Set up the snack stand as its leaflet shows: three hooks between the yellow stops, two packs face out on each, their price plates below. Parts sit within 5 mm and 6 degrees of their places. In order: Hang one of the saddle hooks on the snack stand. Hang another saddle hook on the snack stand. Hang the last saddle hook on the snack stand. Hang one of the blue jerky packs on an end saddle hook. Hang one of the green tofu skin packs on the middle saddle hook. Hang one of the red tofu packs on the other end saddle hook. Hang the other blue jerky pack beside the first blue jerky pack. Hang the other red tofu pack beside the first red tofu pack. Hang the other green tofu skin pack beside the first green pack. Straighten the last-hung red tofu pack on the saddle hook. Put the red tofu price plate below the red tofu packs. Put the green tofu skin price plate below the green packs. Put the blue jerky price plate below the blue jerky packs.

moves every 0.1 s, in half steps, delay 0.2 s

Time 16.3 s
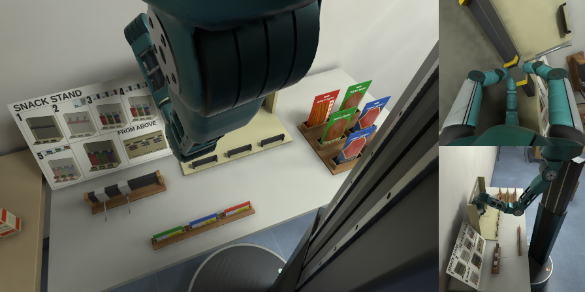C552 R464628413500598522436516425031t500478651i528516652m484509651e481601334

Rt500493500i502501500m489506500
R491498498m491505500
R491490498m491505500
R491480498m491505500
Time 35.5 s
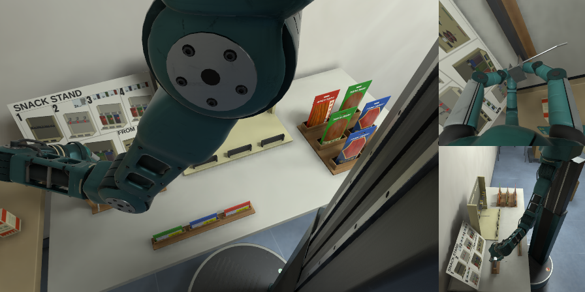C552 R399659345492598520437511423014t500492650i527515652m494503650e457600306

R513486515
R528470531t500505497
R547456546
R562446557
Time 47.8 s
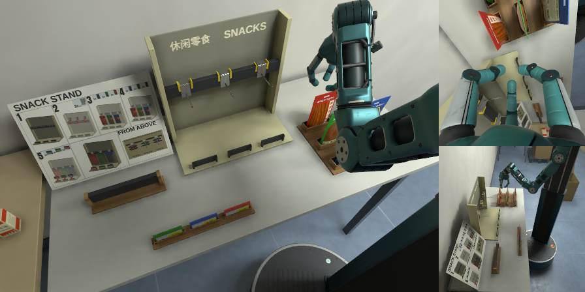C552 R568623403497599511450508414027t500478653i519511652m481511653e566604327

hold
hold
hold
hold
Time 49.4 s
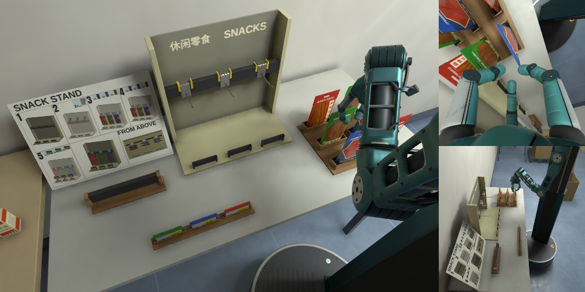C552 R592641377500600501437500422027t500478653i519511652m481511653e571611304

R500500500499500499500
hold
hold
R500516506t500505500i496498500m505497500
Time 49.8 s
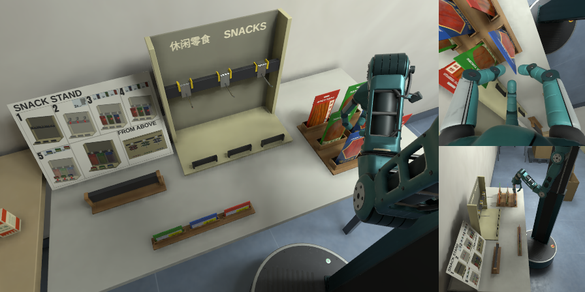C552 R593642376500600500437500422027t500478653i519511652m481511653e570611303

R502534510t500508500i493496500m507496500
R503540508i495497500m505497500
R502536504500500500500t500508496i489494494m511494494
R501522501t500502500i498499500m503499500
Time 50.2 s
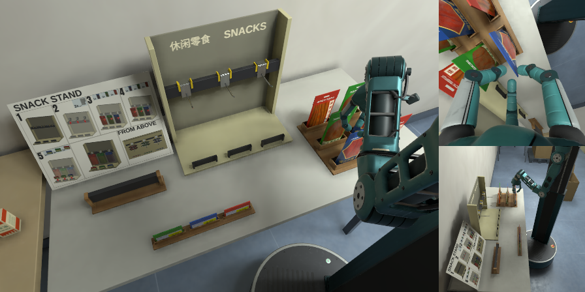C552 R593647378500600500437500422017t500483653i515509653m485508653e570611303

R500510500500500500500t500502499i497498499m503498498
Rt500511495i486492492m514492492
Rt500523486i472484478m527484478
Rt500525483i469482472m530483473
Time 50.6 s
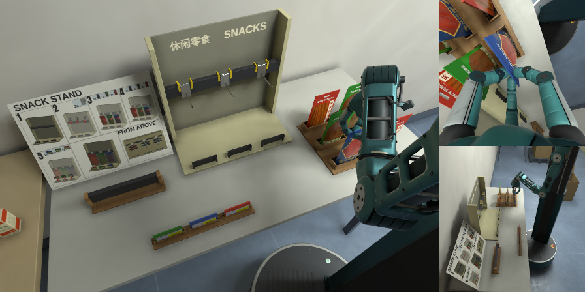C552 R593651378500600500437500422007t500488651i510506651m491505651e570611302

Rt500522485
Ri470483473m527484475
hold
R500498500
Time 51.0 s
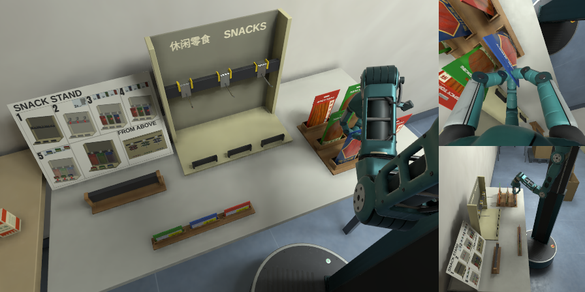C552 R593651378500600500437500422000t500494649i508505650m495503649e570611302

R500496500
R500490500
R500478500
R499466499
R499454499
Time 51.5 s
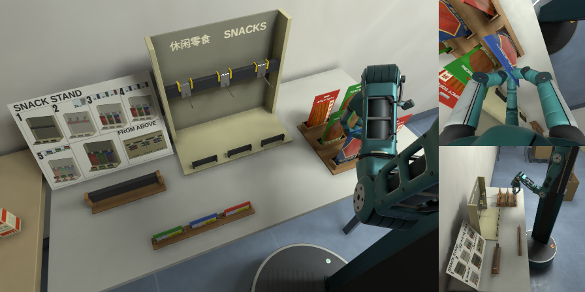C552 R593649378500600500437500422000t500494649i508505650m495503649e570611303

R500448500
R500450500
R500456500
R500474500
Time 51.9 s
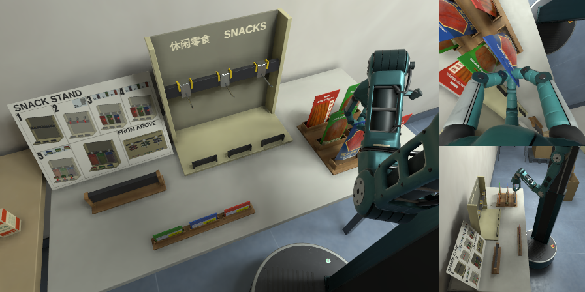C552 R593638378500600500437500422000t500494649i508505650m495503649e571611306

hold
hold
hold
R475494507499500501500
R447490514496500502500
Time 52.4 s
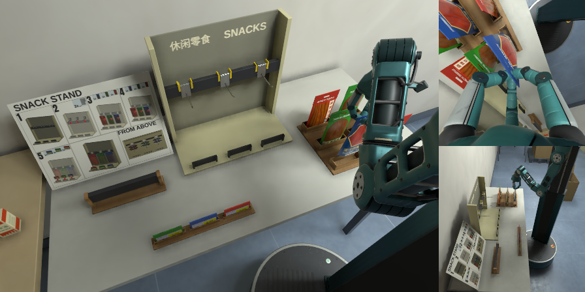C552 R593635378500600500437500422000t500494649i508505650m495503649e571610308

R419490518496500502500
R400490517497502503500
R392494521499502504500
R392498526500502506500
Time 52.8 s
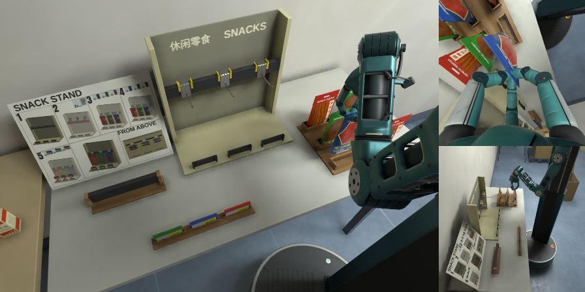C552 R580633381499600497437497423000t500494649i508505650m495503649e568609313

R395498532502502504500
R398498537503500503500
R402498546506500503500i470483474
R405498554509502502500i475486478m528484475
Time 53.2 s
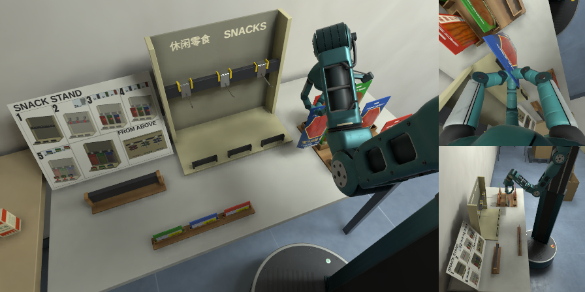C552 R557633387497600498436496423000t500494649i505503648m495503648e560606320

R410498564510502501500
R525500485497498500500t500497504i504502505m498501504
hold
R536500473499500501500t500499503i502501504m499500503
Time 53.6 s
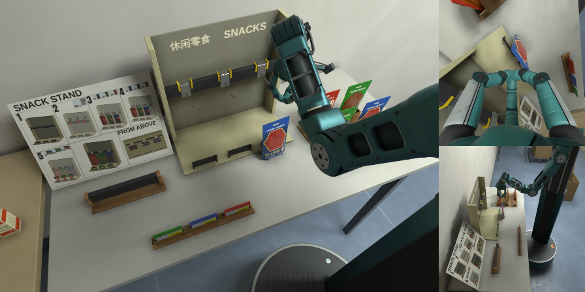C552 R539632399496600503436500424000t500494649i504502648m495503649e555603326

Rt500504501i498499502m503498501
Rt500504499i498499499m503498499
Rt500514492i484491489m517490489
R490508496499498499500t500510493i487493490m514492490
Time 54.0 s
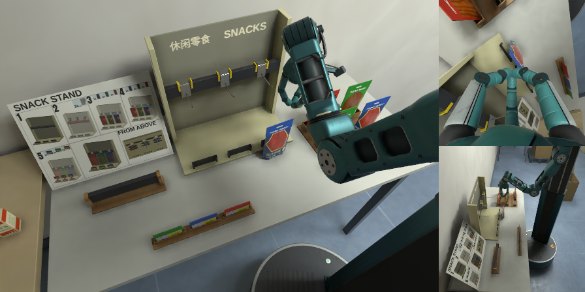C552 R547633392496600501436498424000t500492654i507504653m493504653e557605323

R480518487500496497500t500499497i499499497m502499496
R464528480498494496500t500488500i511506501m490506500
R447538478498490496500t500486501i514508502m487508501
R447538481500490494500i512507502
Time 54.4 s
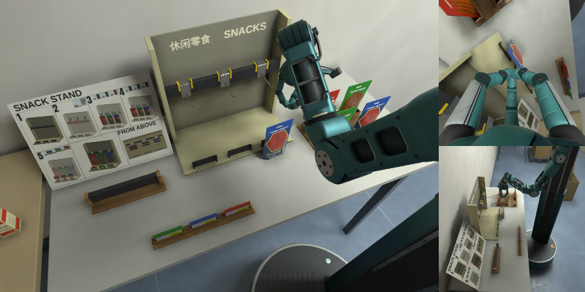C552 R544635391498600500437499422000t500491651i506503651m494504651e555605321

R460532485500494497500
R478520491
R493508496
hold
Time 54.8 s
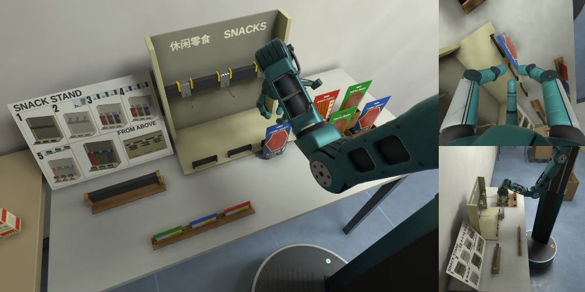C552 R534643388501600499442500419026t500478653i518511653m481511653e553606318

R501500499500498500500
R500500500
hold
hold
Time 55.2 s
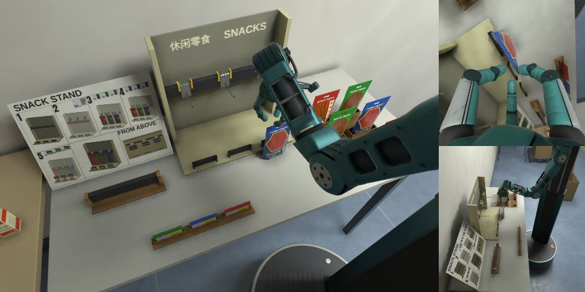C552 R534643387500600499442500418027t500478653i519511653m481511653e553606318

hold
R503518497501502501500t500504500i497498500m504498500
R504536496t500509500i493496500m508496500
R503542497t500505499i497498499m503498499
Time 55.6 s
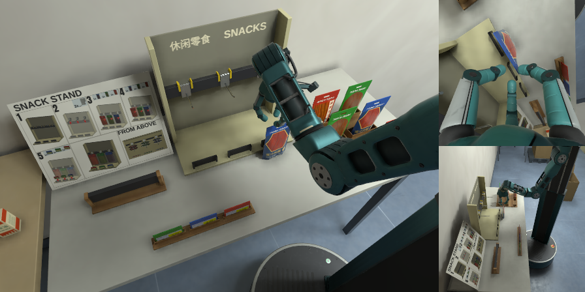C552 R534644387500600500442500418027t500478653i519511653m481511653e553606317

R500534500t500509496i488493494m512493494
R500522500t500503500i498499500m503498500
R500510500t500503501i498499501m503499501
Rt500501502i505503503m496503503
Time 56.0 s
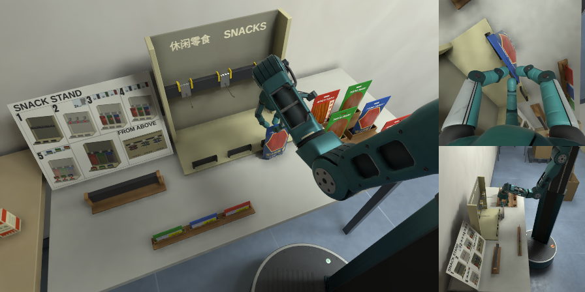C552 R534652387500600500442500419008t500488651i511506650m490506650e554607316

Rt500510495i487492493m513492492
Rt500517490i478487486m522487485
Rt500503501i500500501m503498501
Rt500496502i504502502
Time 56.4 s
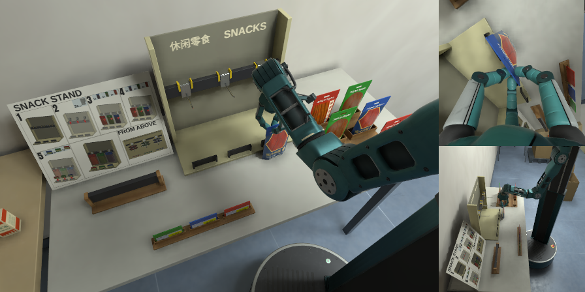C552 R534652387500600500442500419001t500492651i509505651m493504650e554607315

Rm501499502
Rt500502499i498499499m502499499
R500498500t500515493i483490490m516491489
R500492500t500525485i470483477m527484476
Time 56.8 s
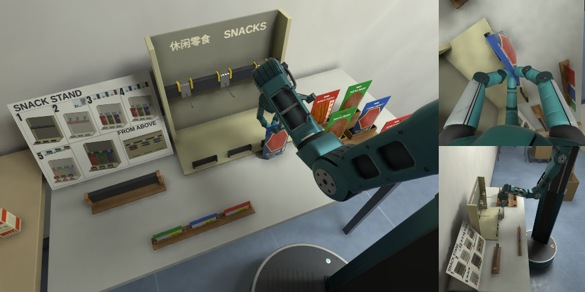C552 R534652387500600500442500419005t500489652i512507653m493504653e554607315

R500480500t500528480i466480470m533481468
R501466501
R500452500
R499446499
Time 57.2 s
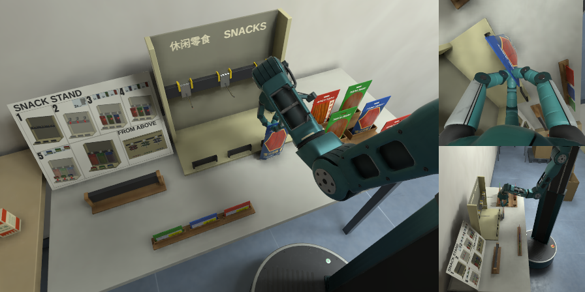C552 R534650387500600500442500419000t500494651i508505651m495503651e554607316

R499448499
R500456500500500500500
R501476499
R501492499
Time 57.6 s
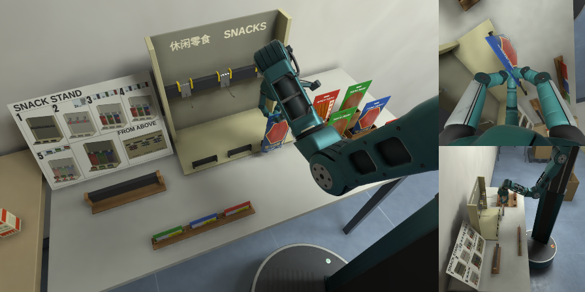C552 R534639387500600500442500419000t500494651i508505651m495503651e553606319

hold
hold
R497492524501502501500
R494484548504504501500
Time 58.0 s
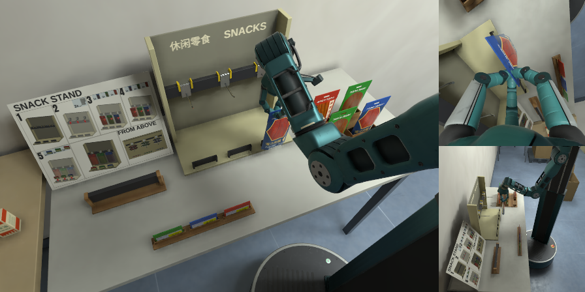C552 R534637387500600500442500419000t500494651i508505651m495503651e552606319

R488480573509506502500
R484482583510508504500
R485488573507506504500
R490494550506504503500
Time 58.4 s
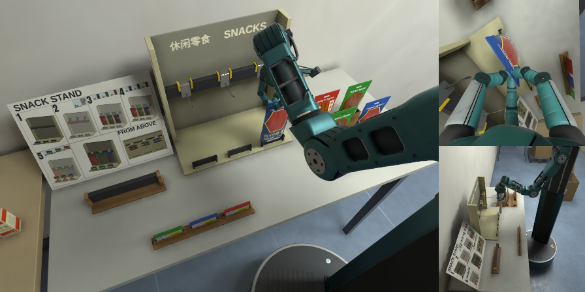C552 R532634398498600504439502421000t500494651i508505651m495503651e549600329

R494498524
hold
hold
hold
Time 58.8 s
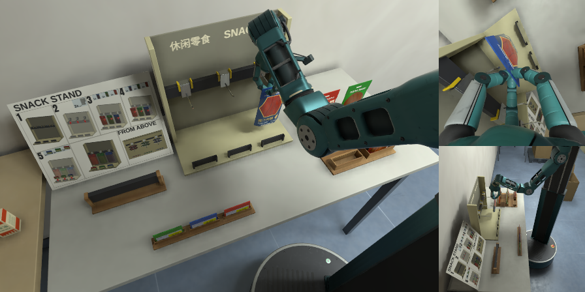C552 R530633408497600507437504423000t500494651i508505651m495503651e548597333

hold
hold
R495496509503502500500
R489494517504502498500
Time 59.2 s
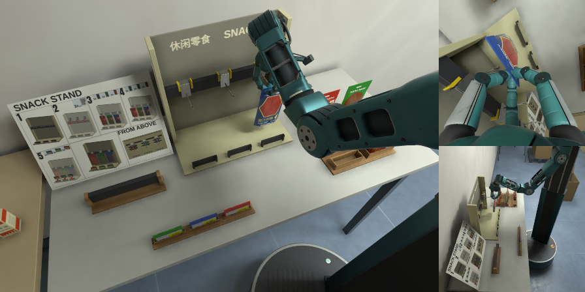C552 R530633408497600508437504423000t500494651i508505651m495503651e548598333

R487496520
R490502520
R491506522
R493510523501500501500
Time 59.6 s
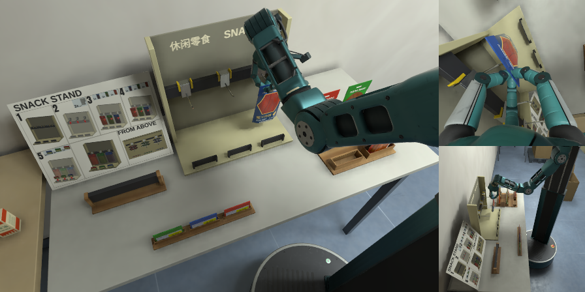C552 R528632411498600509436506423000t500494651i508505651m495503651e546595336

R490506529512502505500
R486500533522504509500
R484498532527504509500
R486498530526504510500
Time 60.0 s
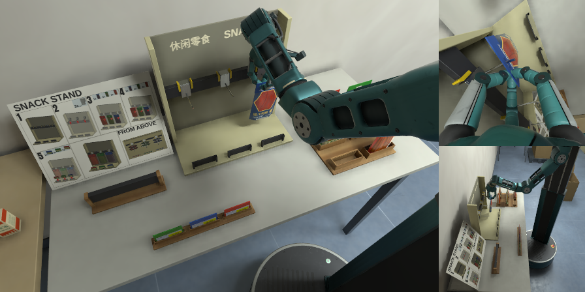C552 R526634418495599514435508424000t500494651i508505651m495503651e545594338

R488500525520502508500
R492500517513502504500
R498500509
hold
